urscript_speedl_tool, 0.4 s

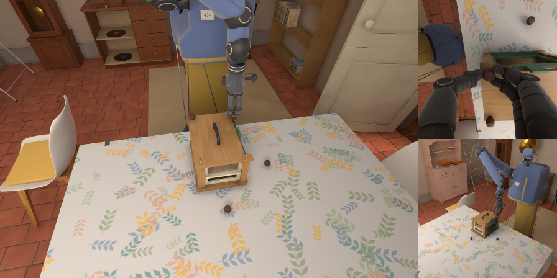R 97 580 718, -1 100 0, 7 0 -100, 15, tips 0 -20 176, 15 18 178, -15 17 177. Base. Camera 785, 0 73 68, 100 0 0

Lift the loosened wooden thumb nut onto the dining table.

speedl(in_tool([-0.046, 0.003, -0.059, 0.00, 0.00, 0.07]), a=5)
rq_move(255)
set_thumb([0.000, 0.000, 0.000])
set_index([0.000, 0.000, 0.000])
set_middle([0.000, 0.000, 0.000])
set_base([0.000, 0.000, 0.000])
